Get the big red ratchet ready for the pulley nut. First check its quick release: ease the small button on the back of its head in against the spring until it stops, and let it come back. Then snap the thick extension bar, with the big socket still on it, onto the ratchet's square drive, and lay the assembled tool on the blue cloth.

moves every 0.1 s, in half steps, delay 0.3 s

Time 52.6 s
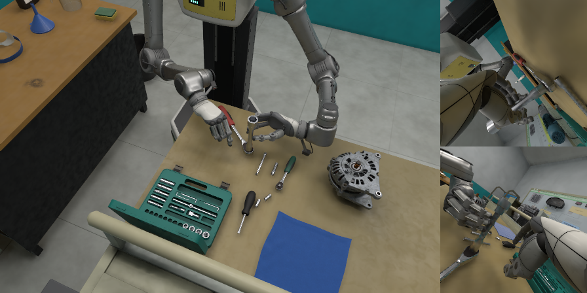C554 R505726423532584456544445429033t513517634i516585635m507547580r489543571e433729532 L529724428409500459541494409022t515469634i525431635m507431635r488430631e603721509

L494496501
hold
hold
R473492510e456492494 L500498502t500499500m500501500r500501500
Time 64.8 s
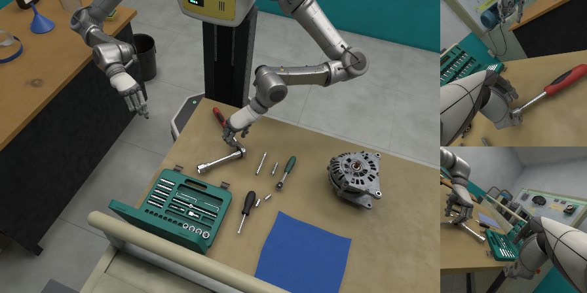C554 R436711440532584456544445429033t513517634i516585635m507547580r489543571e365702554 L516738435500600500591500543034t514474634i525425636m506424636r489424631e616697486

L500510502
L500502502
hold
hold
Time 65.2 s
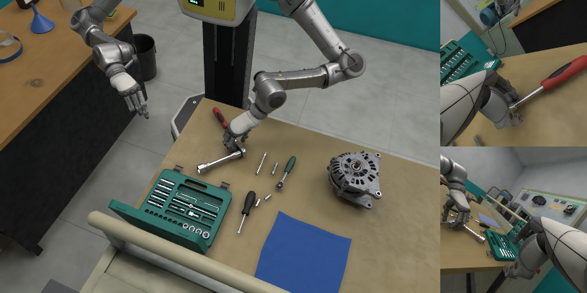C554 R436711440532584456544445429033t513517634i516585635m507547580r489543571e365702554 L516744435500600500590500543034t514474634i525425636m506424636r489424631e615700489

L500500502t501496500i500504500m500504500r500503500
L500502502t501494500i500505500m500505500r500505500
Li500505500m500506500
Lt501495500i500506500m500506500r500505500
Lt501496500i500506500m500506500r500505500
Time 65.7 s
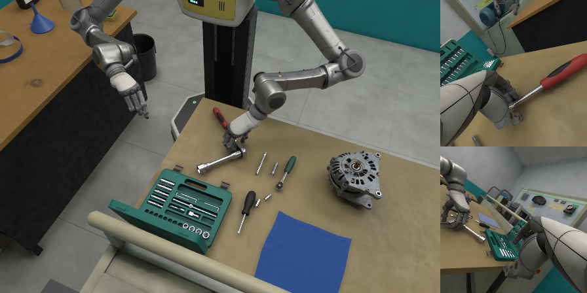C554 R436711440532584456544445429033t513517634i516585635m507547580r489543571e365702554 L516745435500600500590500543030t515472634i525427636m506426636r489426631e615700489

Lt501496500i500506500m500506500
Lt501496500i500506500m500500499r500505500
Lt501496500i500506500r500499500
Lt500500499r500499500
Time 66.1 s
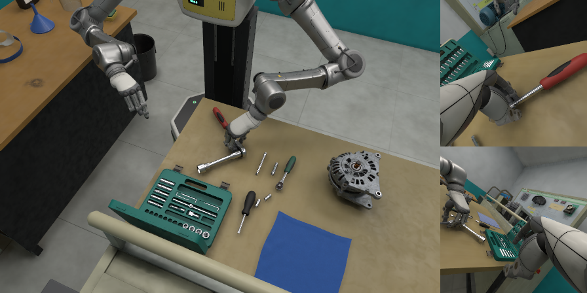C554 R436711440532584456544445429033t513517634i516585635m507547580r489543571e365702554 L516745435500600500590500543017t516466634i525434636m506432636r489432631e615700489

Lt501488496i499507497m500506499r500503499
Lt503475490i497514493m500510497
Lt504467485i496520490m500513495r500505498
L502496502t504468485r500505498
L500488502496500499500t503469486
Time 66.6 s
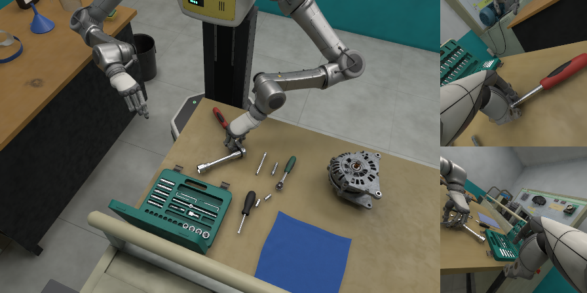C554 R436711440532584456544445429033t513517634i516585635m507547580r489543571e365702554 L516745435500600500590500543012t516463634i525438636m506432635r489432631e615700489

L495478503493500496500t501477489i500514494m499506498r500506498
L491470504491502496500t502479490i500514494m499500501
L488464506489504495500t502478489i499515494m500501501
L488464508487504495500t502478489m500502500
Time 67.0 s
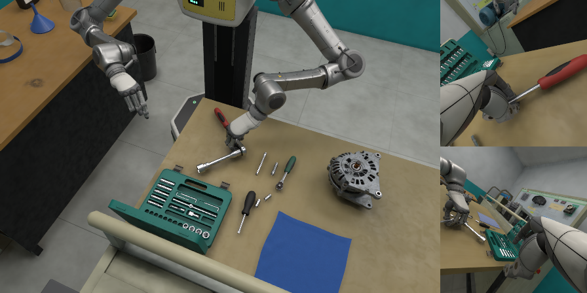C554 R436711440532584456544445429033t513517634i516585635m507547580r489543571e365702554 L516745436500600499590500543000t518452630i522443633m507442632r489434631e615700489

L486466507489504495500t502478489i497517493m500503499
L487472505491504496500t502478489
L488474506495504497500t502478489i497519492m500503499r500504499
L495482505496502499500t502478488i497519491m500503499
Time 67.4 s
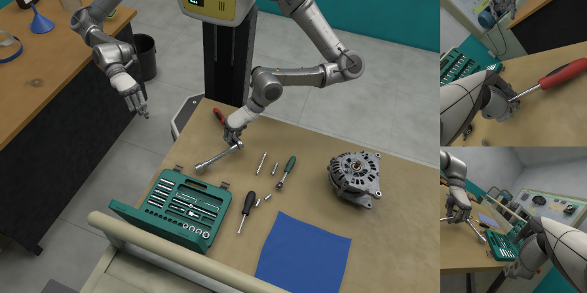C554 R436711440532584456544445429033t513517634i516585635m507547580r489543571e365702554 L514739436504600491591501541000t519451630i524442634m506442633r489435630e614700487

Lt502478489i497520491
Lt502478488m500506497
Lt502478489
Lt502477489r500501500
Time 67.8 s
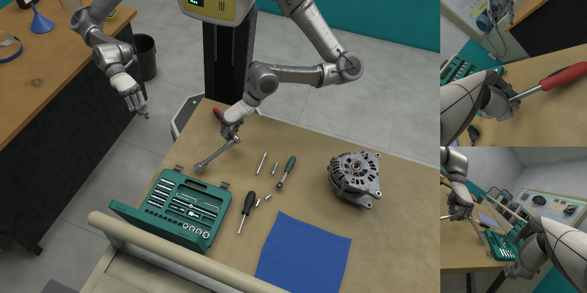C554 R436711440532584456544445429033t513517634i516585635m507547580r489543571e365702554 L512735436506599486592500539000t519450630i527442635m506443633r489438630e613700485

Lt502477488i502522490
L498492502t502476488i502520491
L493488503496508499500t502476488r500501500
L487484505490516498500t502477488i496521491
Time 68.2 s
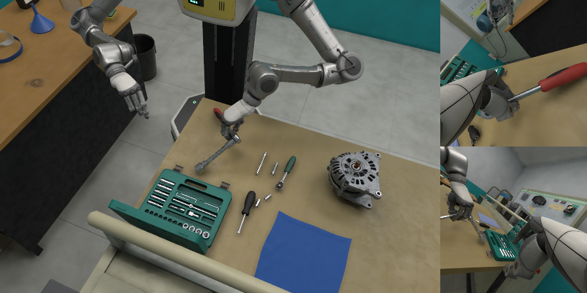C554 R436711440532584456544445429033t513517634i516585635m507547580r489543571e365702554 L512735436505599486592500538000t519451631i519441635m506445632r489439630e613700485

L475474509486524497500t502477488i493520491m499505498r500501500
L467468511484530496500t503477487i492520490r500502500
L456464512484534496500t504477488i494522489
L450464513486536497500t504478488i496523489
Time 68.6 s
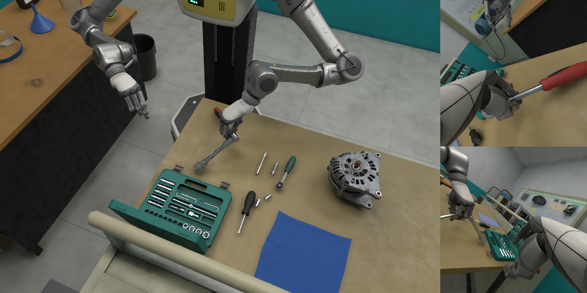C554 R436711440532584456544445429033t513517634i516585635m507547580r489543571e365702554 L511733436506598482594501533000t519449631i529443635m507445632r489439630e612699484

L449468515490538500500t504478488r500502500
L449474515493538503500t504478488
L451480515495538503500i495523489r500503499
L455480510498536502500i494524488r500504499
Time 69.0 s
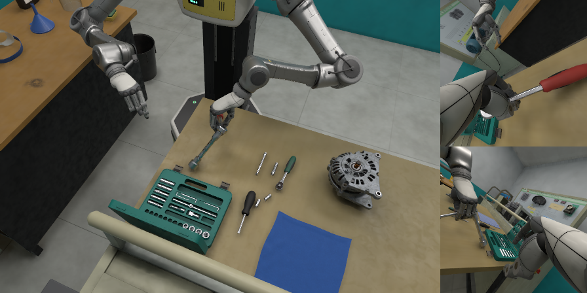C554 R436711440532584456544445429033t513517634i516585635m507547580r489543571e365702554 L502727438503595470599500510000t519448630i525441636m506447632r489441630e608696475

L460470495500528502500t502478488i495523489
L467460476500518502500t502478488r500502499
L477448464502508502500t502478488i495524488r500502499e474470461
L486440464t502477488e479468466
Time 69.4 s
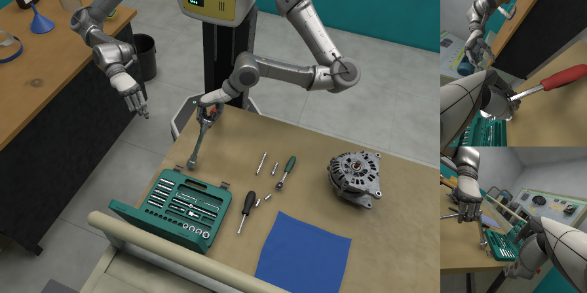C554 R436711440532584456544445429033t513517634i516585635m507547580r489543571e365702554 L491724440494594466598500482000t519448630i525441636m506447632r489441630e602692466

L495432478t502477488
L499426494500500502500t502477488i494524488
L499434504t502477488i494525488m500503499
L499448504t502477488
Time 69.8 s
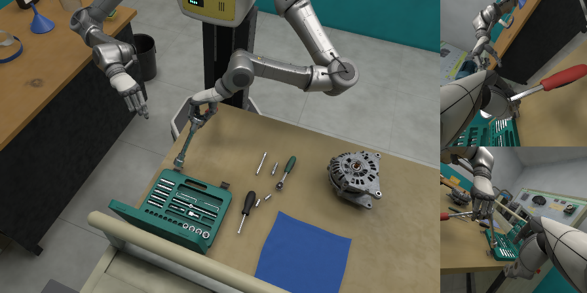C554 R436711440532584456544445429033t513517634i516585635m507547580r489543571e365702554 L486715433491594467597500474000t519448630i526442636m506447632r489442630e597685458

L502470502t503477487i494525487
Lt503476487m500503498
Lt503476487
L499492504t502476487
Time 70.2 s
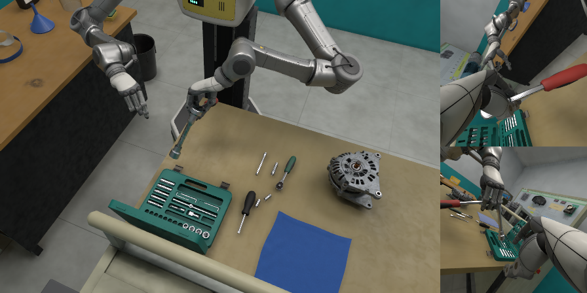C554 R436711440532584456544445429033t513517634i516585635m507547580r489543571e365702554 L485702432491594467597500474000t519449631i526442636m506448632r489442630e597678454

L499492504t502476487r501502500
Lt503476487i495526487
Lt503476487
Lt504476487r500503499
